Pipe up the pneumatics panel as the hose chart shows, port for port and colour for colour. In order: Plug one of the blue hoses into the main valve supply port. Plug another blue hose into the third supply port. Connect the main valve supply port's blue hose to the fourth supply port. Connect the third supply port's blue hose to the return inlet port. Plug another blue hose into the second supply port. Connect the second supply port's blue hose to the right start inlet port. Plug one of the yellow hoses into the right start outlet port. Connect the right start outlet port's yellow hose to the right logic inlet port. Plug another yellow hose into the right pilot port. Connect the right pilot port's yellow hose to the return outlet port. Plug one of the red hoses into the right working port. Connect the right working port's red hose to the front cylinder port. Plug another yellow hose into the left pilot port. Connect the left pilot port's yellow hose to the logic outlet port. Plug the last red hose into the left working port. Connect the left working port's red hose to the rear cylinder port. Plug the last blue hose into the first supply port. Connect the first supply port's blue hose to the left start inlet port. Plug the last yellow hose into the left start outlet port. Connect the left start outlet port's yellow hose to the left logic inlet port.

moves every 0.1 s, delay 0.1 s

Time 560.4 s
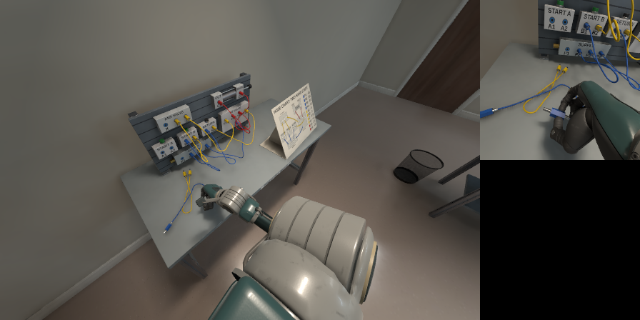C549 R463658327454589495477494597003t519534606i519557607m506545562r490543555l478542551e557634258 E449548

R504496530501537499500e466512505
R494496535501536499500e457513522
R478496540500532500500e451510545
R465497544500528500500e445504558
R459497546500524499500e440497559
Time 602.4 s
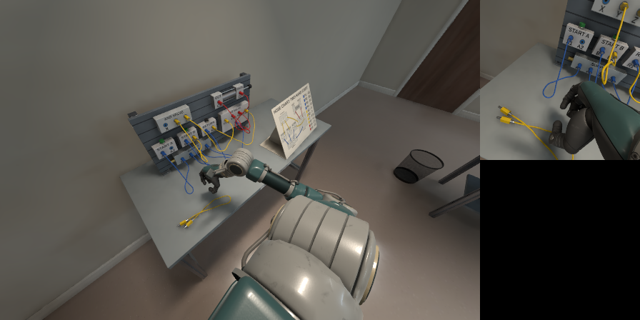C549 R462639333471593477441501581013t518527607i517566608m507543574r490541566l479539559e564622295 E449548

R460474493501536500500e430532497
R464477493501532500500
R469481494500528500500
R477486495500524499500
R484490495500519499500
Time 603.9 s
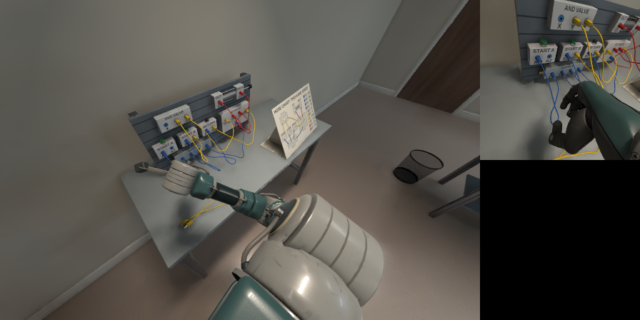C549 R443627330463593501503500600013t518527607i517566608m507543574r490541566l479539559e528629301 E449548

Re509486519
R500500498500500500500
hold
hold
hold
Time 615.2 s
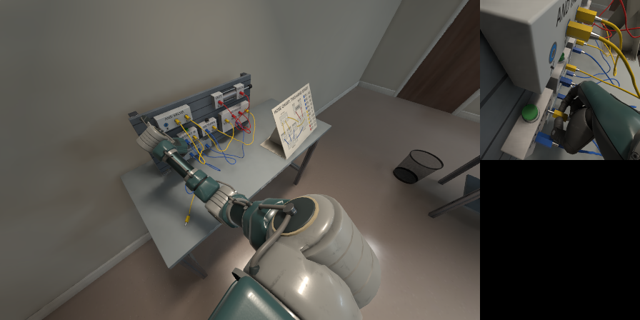C549 R424634377458588521571517568002t518534606i518557608m507545563r490543556l478542551e488619303 E449548

R497497502i504481487
R496497503
R495497503
hold
hold
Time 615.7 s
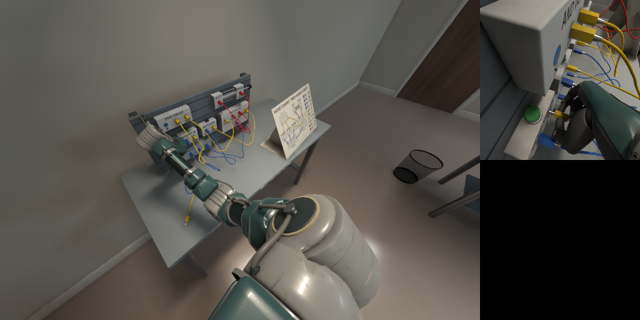C549 R422634378459589521572517568002t515534606i519557609m507545563r490543556l478542551e487617304 E449548

hold
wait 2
R498498499t503510495i502490494
R499498498t500499500i500499500
R500498497i500501500
R502499495t500498500i500501500
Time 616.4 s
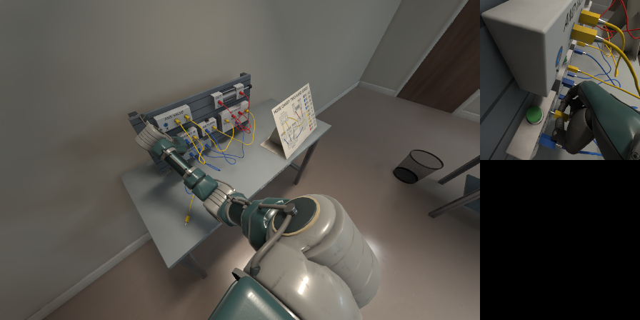C549 R423634378459588522572517568003t516534606i519558609m507545563r490543556l478542551e487618303 E449548

R509501489t500497500i500502500
R515502485t500497500i500502500
R513501488t499497500i499504499
Rt500499500m500500501
R500500499500501500500t501500500i499503499m500499505r500499502l500500503
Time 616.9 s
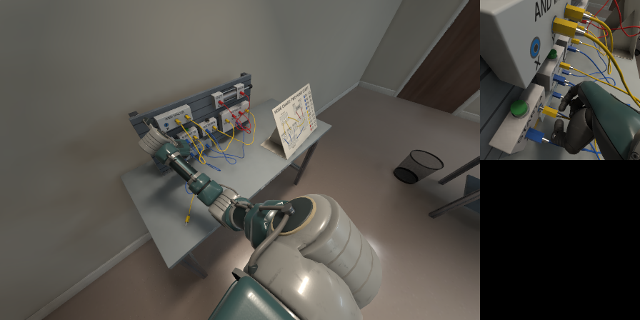C549 R427634373458588522571517568009t515530606i518562609m507545563r490543556l478542551e491622301 E449548

R499500499m500499506r500498506l501498505
Rm500500506r500498504l501497506
Rt501500500m500500506r500499506l500499503
Ri500499500m500499505r500499505l500500502
Rl500500502
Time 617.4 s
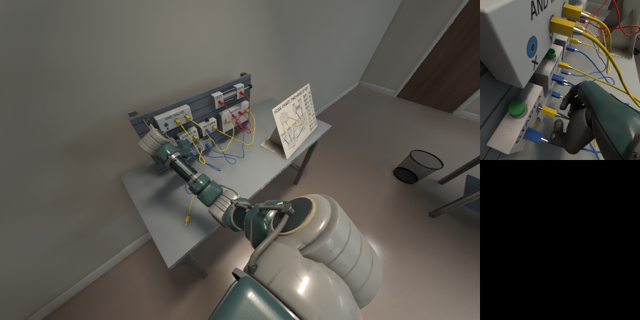C549 R427634373458588522572517567009t517530606i517564608m507544571r490541562l478540557e491622301 E449548

R501499499r500500502
Rm500500501r500500501
Rl501500501
R500499498
hold
Rt501505500i501495500l500499501
hold
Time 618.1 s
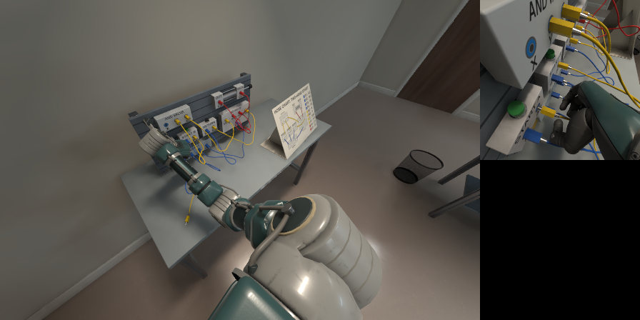C549 R427634373458588522572517567007t517531606i518563608m507543574r490540566l479539559e491622301 E449548

Rt500504500i501495500
Rt500502500i501495500
Ri500495500
Rt500502500i500495499
Rt500503500i500495499
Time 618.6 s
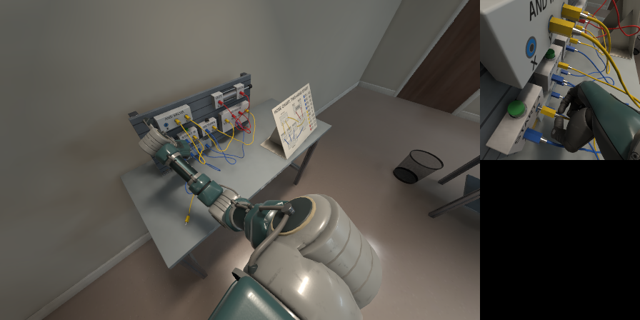C549 R427634373458588522572517567000t518536606i519554608m507543574r490540566l479539560e491622301 E449548

Rt500503500
Rt500503500i500500501
Rt500503498i501496498m500500499r500500499l500500499
Rt500504497i501495497m500500498r500500498l500501498
hold
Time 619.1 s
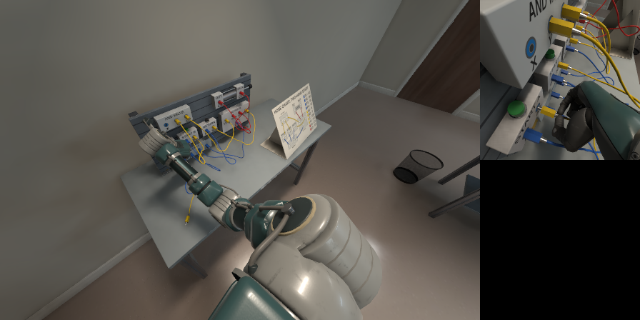C549 R427634373458588522572517567000t518537607i519553608m507543574r490540565l478539559e491622301 E449548

Ri501494497m500500498r500501498l501501498
R500499499t501505498m500500498r500501498
Rt501506497i501493496m500500498l500500498
R499498499
R497498500t501508496i502492495m500500498r500500499
R495498501
R493498503t502509495i502491494r500500498l501500499
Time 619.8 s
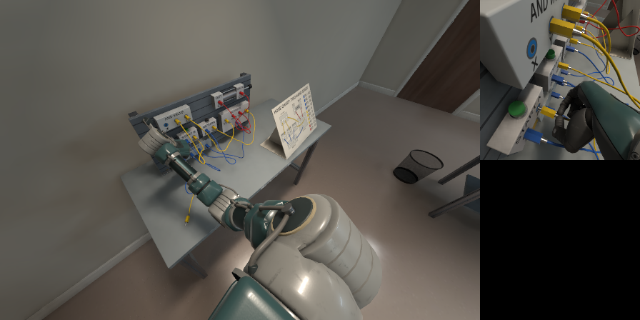C549 R427634373459588522572517567000t517537606i520552609m507543569r490541562l478540556e490621301 E449548

R491498505
R489498506t503510495i501489493m500500499
R489498507
R488497507t503511494i502488493m500501498r500501499l500501499
hold
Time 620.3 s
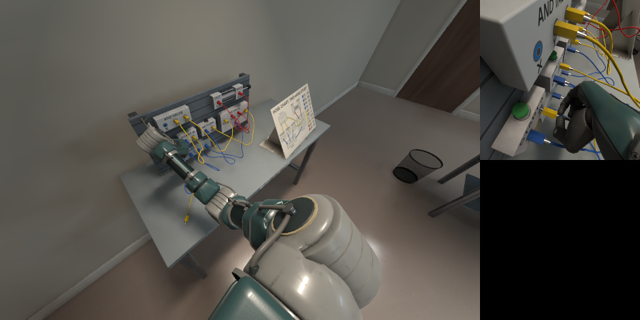C549 R424634375459589522572517567000t516537606i519553608m507544568r490541560l479540555e487620303 E449548

Rt504512493i503487492
R489498505
Rt503514493i503485491m500500499r499500499l500500499
hold
Rt503515492i503484490r500500498
R494501501
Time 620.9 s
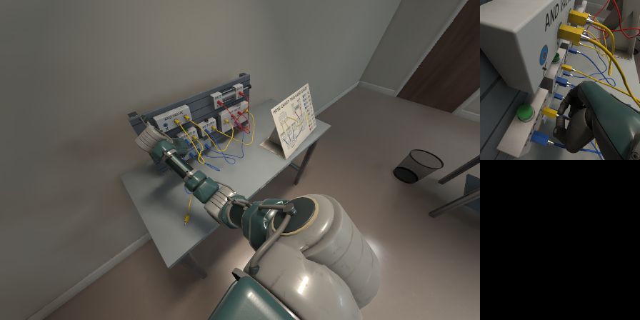C549 R424633376459588522573517567000t516538606i519554609m507544566r490542559l478541553e487619303 E449548

R499502499t504515491i504483489m500500499r500501499l500500499
R502503498e508504501
R503503496t504517489i504482487m500500499r500501499l500501499
R502502495
hold
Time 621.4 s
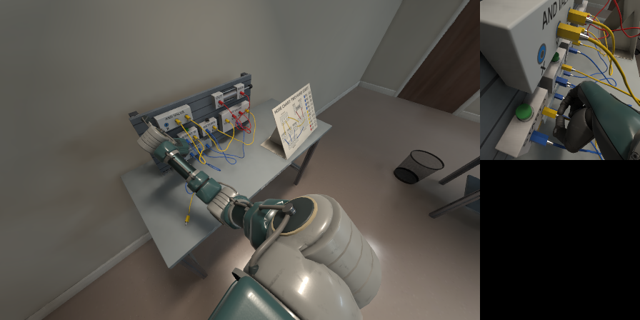C549 R426633375458588522572517567000t517538606i519553609m507544565r490543557l478541552e490620302 E449548

Rt503519488i504481486m500500499r500500499
hold
hold
Rt503517489i504483487
Rt501507495i501495494m499499504r499500503l501498502
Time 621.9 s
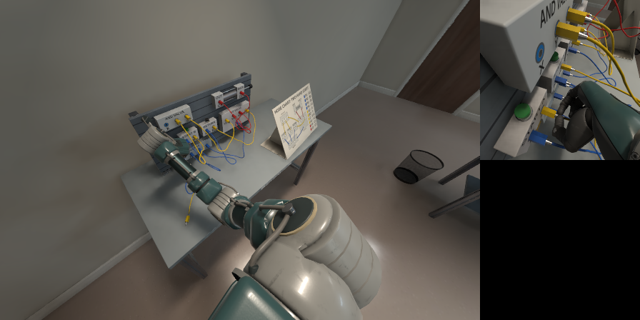C549 R426633374458588522572517567000t518537607i519553609m507544564r490543557l478542552e491620302 E449548

Rt500495500i499509498m499500506r500499504l501498505
Rt499490500i498514499m500499505r500498508l500499504
Rt499488501i498515501m500500503l500499502
Rt499493500i499508501m500500502l500500502
Rt500498500i500502500m500500505r500500502
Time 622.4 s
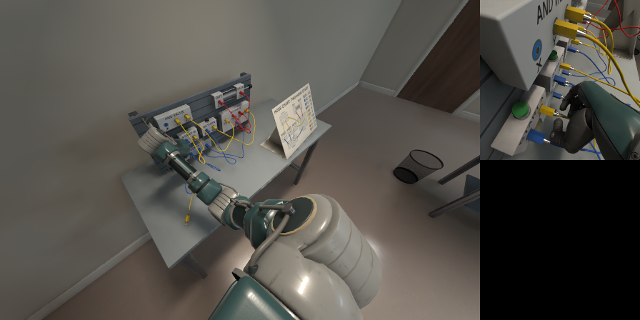C549 R426634374458588522572517567010t517529607i518565607m506543570r490541564l478540556e491621302 E449548

Ri500499500m500500504
Rl500500502
hold
R502496497
R504490494l501500501
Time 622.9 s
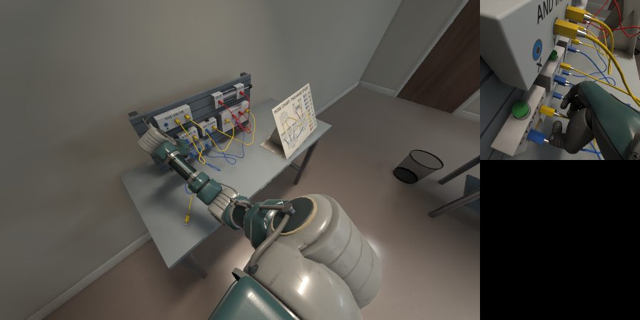C549 R426634374458588522572517567013t518527607i517567608m506543574r490541566l478539559e491621302 E449548

R507483492
R509477490
R508480491
R504489494
hold
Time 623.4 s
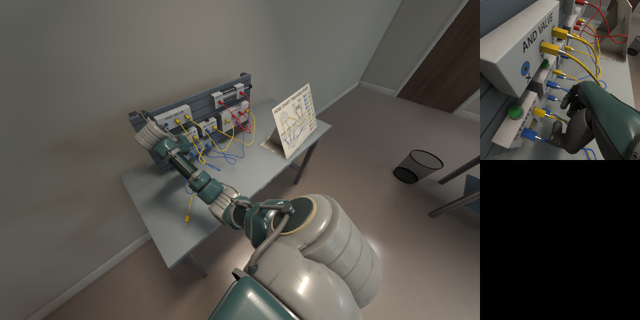C549 R430625370458588522572517567013t518527607i517567608m506543574r490541566l479539560e491621302 E449548

hold
hold
hold
R510498488501498499500
R522496476501496499500
R532495465501495499500e530519489
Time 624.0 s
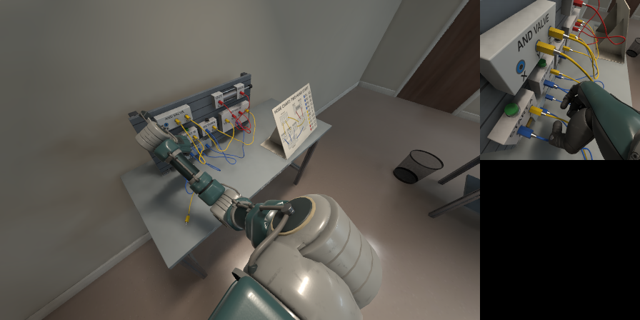C549 R434624366459588521570516569013t518527607i517567608m506543574r490541566l479539560e495624300 E449548

R536495459501493499500e535519487
R538498455501489498500e541520484
R538501453501484498500e546519481
R537504452501479498500e553517480
R534505453501475498500e558513479
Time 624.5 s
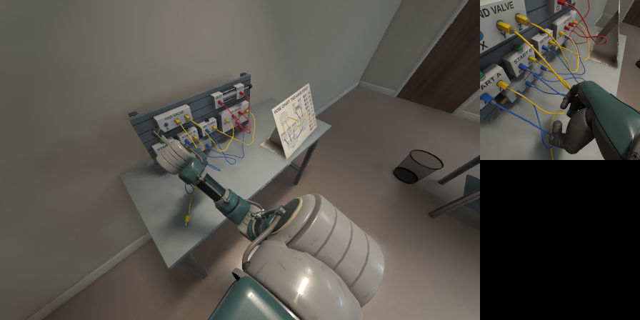C549 R453624343456589513552513584013t518527607i517567608m506543574r490541566l479539560e518634291 E449548

R526505459501470498500e558506483
R517504466501465499500e555500488
R508503474502463499500e550495496
R502502480502463499500e543490503
R497501486502463500500e535487509
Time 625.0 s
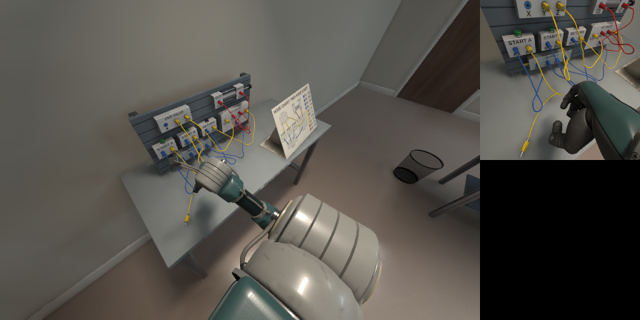C549 R461626326458590489494510599013t518527607i517567608m506543574r490541566l479539560e544634287 E449548

R494500489501463501500e529486514
R492500491501463501500
R490502493502463501500
R489506494502463502500
R488511494501463502500
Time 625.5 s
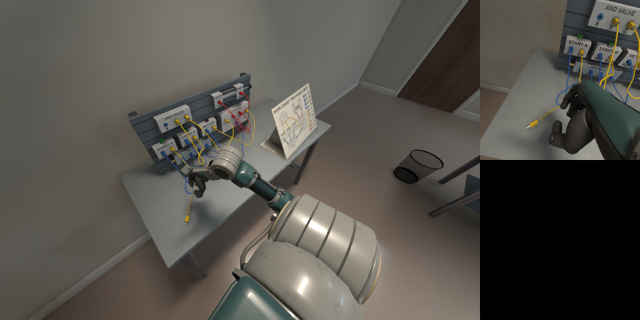C549 R458628321471591469438507578013t518527607i517567608m506543574r490541566l479539560e553627294 E449548

R488520495501464502500
R487530497501465502500
R486541499501470502500e489499508
R487549501501475502500e485504503
R489549501500479502500e484506501
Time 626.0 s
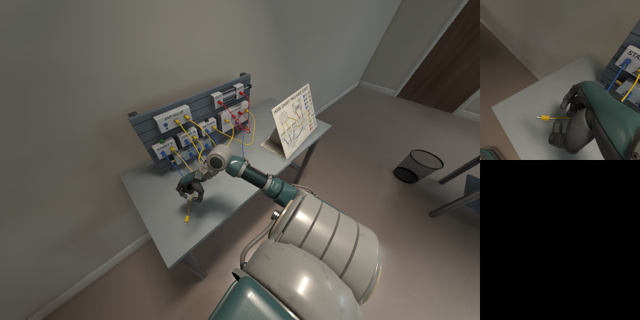C549 R452646319494591458403504524013t518527607i517567608m506543574r490541566l479539560e551623303 E449548

R491544501500482502500
R494536500501486502500
R497529499501490502500
R499516499501495502500
R500506499
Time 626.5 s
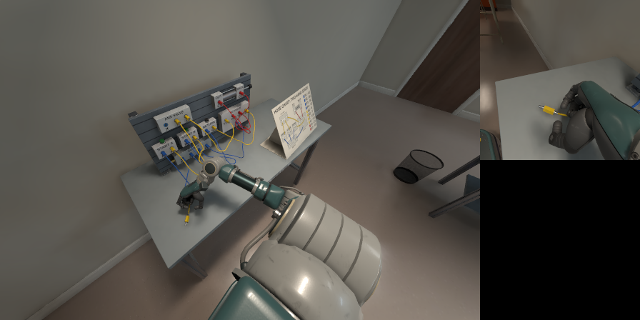C549 R449663319501591457400501501013t518527607i517567608m506543574r490541566l479539560e545625303 E449548

R500500499
hold
hold
hold
R492507491500503500500
R484515484500507500500
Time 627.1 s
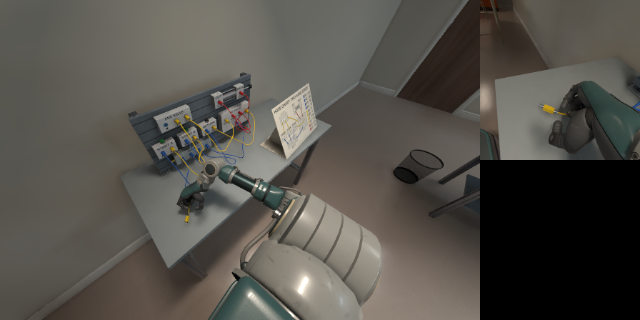C549 R449664319500591458400501502013t518527607i517567608m506543574r490541566l479539560e545625303 E449548

R484520482500507500500
R488521487501506500500
R494520493
R498516497
R500508500
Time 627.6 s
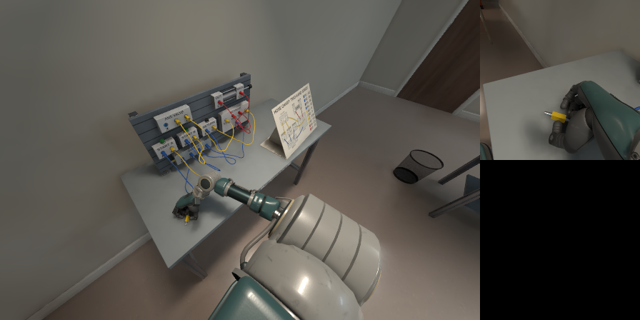C549 R443674313496591458401501511013t518527607i517567608m506543574r490541566l479539560e542630297 E449548

R500503499
Ri500501500
Rt499500500
Ri500501501
Rt499501501i500499501
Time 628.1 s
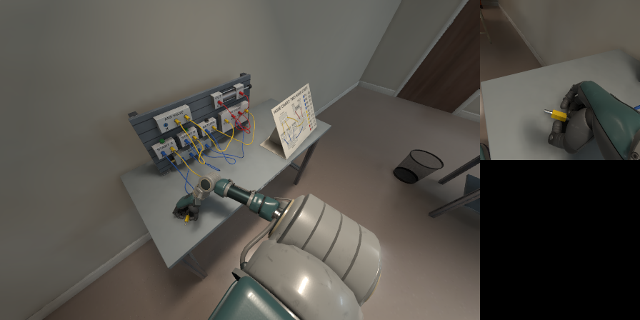C549 R442675313496591459401500511013t518527606i518567607m506543574r490541566l479539560e541630297 E449548

Rt499505501i500496501
Ri500496501
Ri500495500
Ri500495500
Rt499502500i501495500
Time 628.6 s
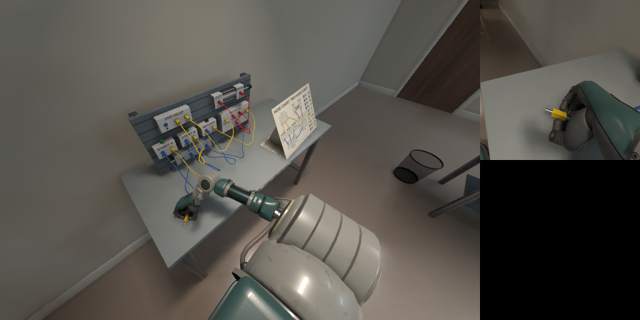C549 R442675313496591459401500511006t518531606i518561608m506543574r490541566l479539560e541630297 E449548

Rt499502500i501495500
Rt499500499i500499499
Rt500505497i501495497m500500498r500500498l500500498
Rt500510496i501491496m500500497r500500497
Rt500511496i502489496m500500497l500500497
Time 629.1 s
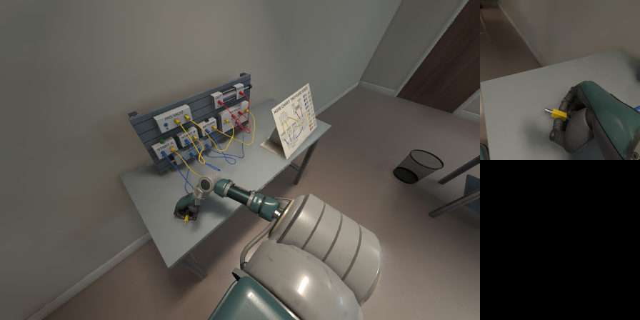C549 R442675313496591459401500511004t519532605i519559607m506543573r490541565l479540559e541630297 E449548

Ri502490496m500500497r500500497
Rt500511495m500500497r500500497l501501498
Ri501490495m500500497l501501498
Rm500500497r500500497l501501498
hold
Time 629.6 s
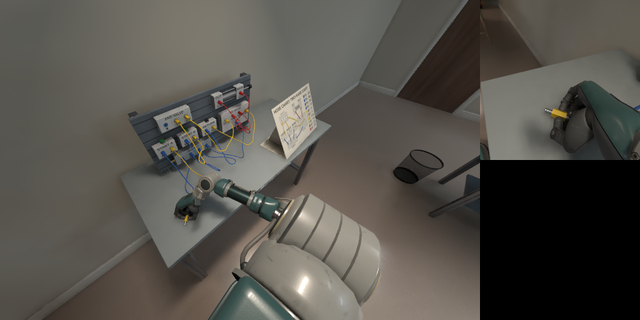C549 R442675313496591459401500511002t519533606i519557607m506544568r490541560l479541555e541630297 E449548

Rm500500497r500501497l500500498
hold
R501495499m500500497r500501498l500500498
R501484498
R504470494t501509495i502491496m500501498r499501498l500501498
R511461488t500506497i501494498
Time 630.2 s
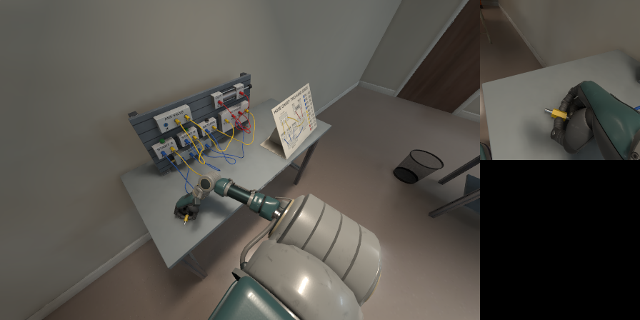C549 R443673313496591458401501511002t518534606i519557607m506544564r491541557l479541552e542629297 E449548

R512457487t500505497m500501499r499501499
R506455493t500507497e505494508
R496460502t501508496i502492497r500501500
R489470510t501509495i502491496
R489482510t501508496
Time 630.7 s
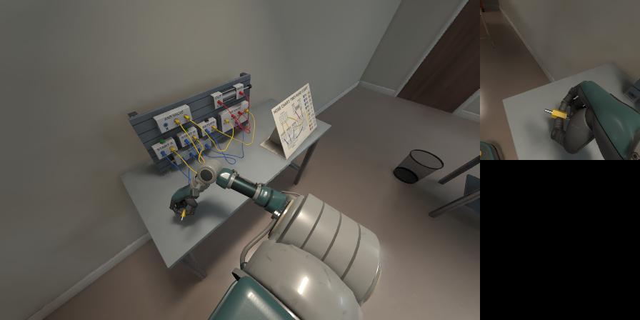C549 R445651310496591459401500511003t517533607i519558608m506545562r490542556l478542551e546626301 E449548

R495492504t501505497i500495498
hold
hold
hold
hold
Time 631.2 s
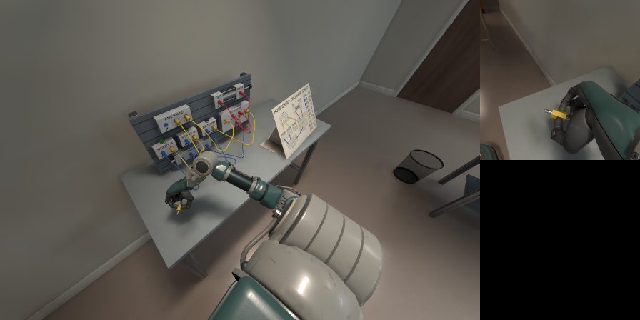C549 R443647313496591459401501511003t518533607i519558608m506545562r490543556l478542551e542625304 E449548

R499500499
R499500499
hold
R500500499
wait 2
B499500500
B490502500
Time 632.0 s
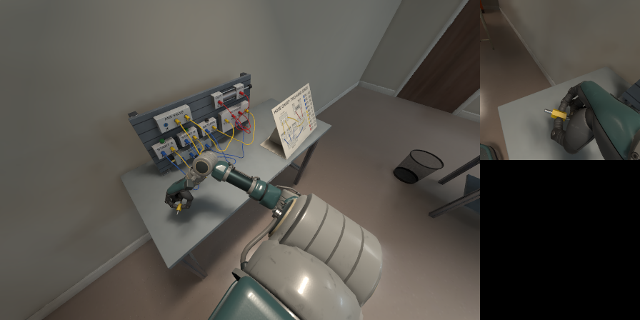C549 R442647313496591459401501511003t518533607i519558608m506545562r490543556l478542551e542625304 E449548

B475504500
B461505500
B456506500
B462505500
B477503500
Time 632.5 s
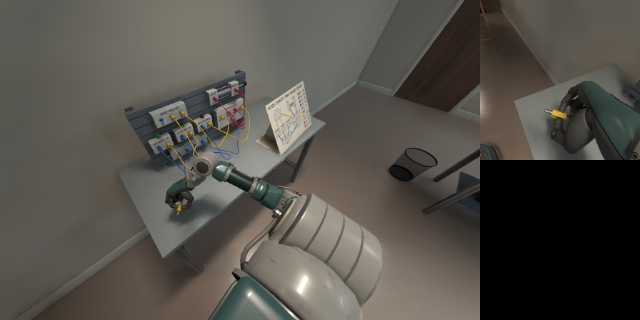C549 R443647313496591459401500511003t518533607i519558608m506545562r490543556l478542551e543625303 E449548

hold
hold
hold
hold
Rt499505497
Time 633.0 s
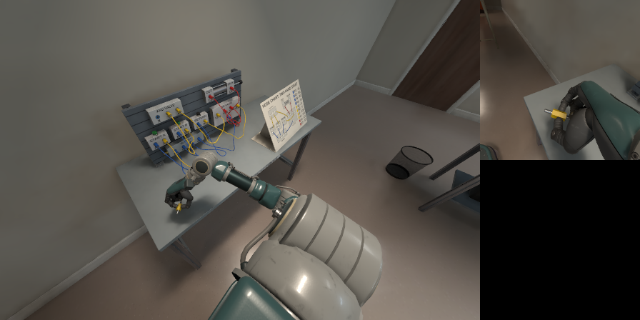C549 R442647313496591458401501511003t518533607i519558608m506545562r490543556l478542551e542625304 E449548

hold
hold
hold
hold
hold
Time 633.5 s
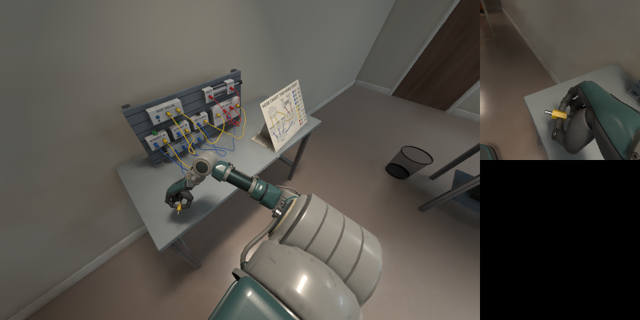C549 R442647313496591459401501511003t516533607i519558608m506545562r490543556l478542551e542625304 E449548

R503506507500504500500
R506513516500509500500
R509519525499514500500
R510519529499519501500
R511511530499524501500
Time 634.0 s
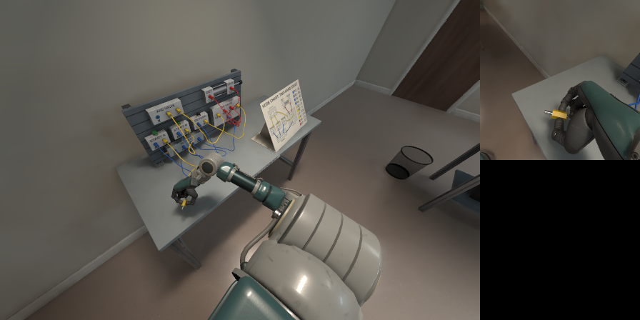C549 R445654323488590459405501530003t516533607i519558608m506545562r490543556l478542551e546626301 E449548

R511498528500529501500t501506497i501493497
R510482523500533500500t502508496i501492496e507508480
R508470518500535500500t502509495i501491496e498511479
R505462515500536500500t502510494i501490495
R502458515500537501500t502511494i502490495
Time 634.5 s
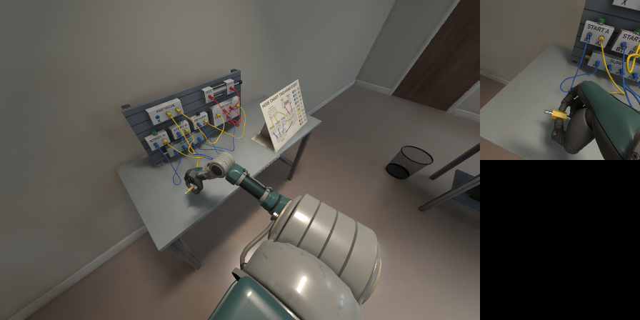C549 R449646335468590470432500574003t517533607i518557607m506545562r490543556l478542551e549629293 E449548

R499455518501538501500t502512494i502489495
R495456521503538501500
R490456525504537500500
R486456528504537500500
R481456532505537499500
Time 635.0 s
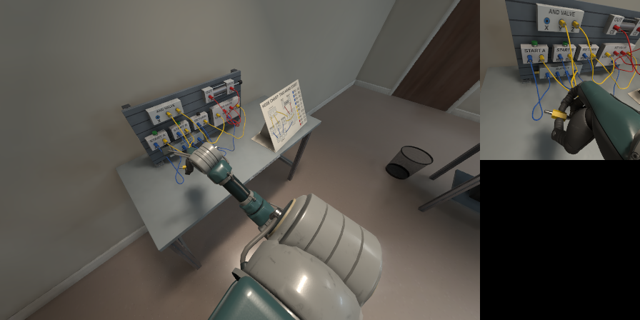C549 R445622350455589504500495600003t517533607i518557608m506545562r490543556l478542551e523634293 E449548

R478458534506536498500
R477460535506534498500
R477463535505532497500
R477468533505529497500
R477476530504525497500
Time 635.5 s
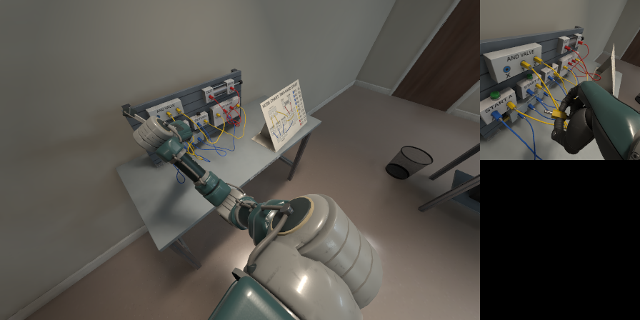C549 R434603370471589536556486582003t517533607i518557608m506545562r490543556l478542551e491619304 E449548

R478489527503518498500
R479499523502511499500e477475509
R483506518501506500500
R488507513501503500500
R493505506
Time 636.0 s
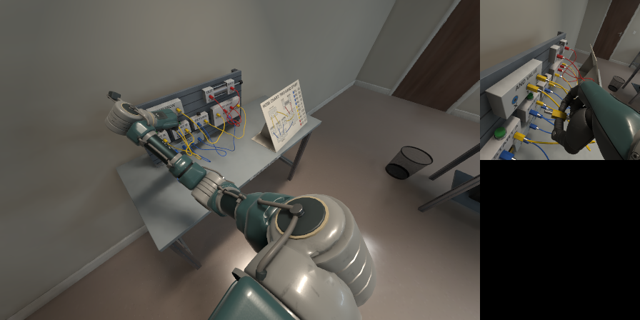C549 R426602382481588543571482568003t517533607i518557608m506545562r490543556l478542551e480608308 E449548

R497501501t502510494i502491495
R499499499500500501500t501507496i501494497
R500499498t501506497i501495498
R499499499
R494500505
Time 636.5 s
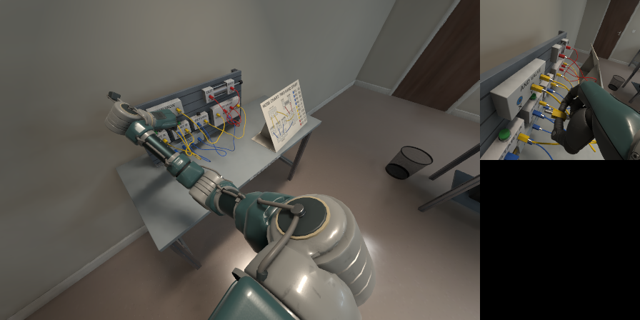C549 R424603383481588543571482568003t517533607i519557608m506545562r490543556l478542551e478607308 E449548

R488500512i501494497
R486500514
R488499512
R493499507
hold
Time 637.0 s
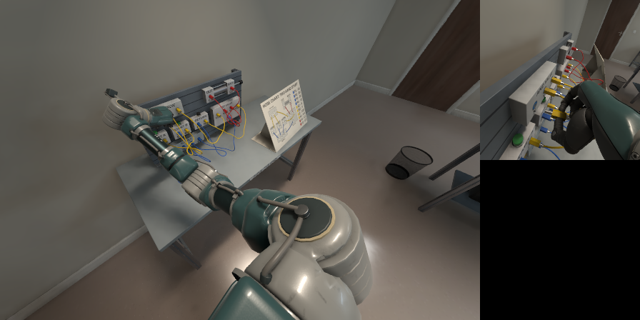C549 R418603390481588543571482568003t517533607i519557608m506545562r490543556l478542551e474600310 E449548

hold
hold
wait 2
R501498498
R502498498
hold
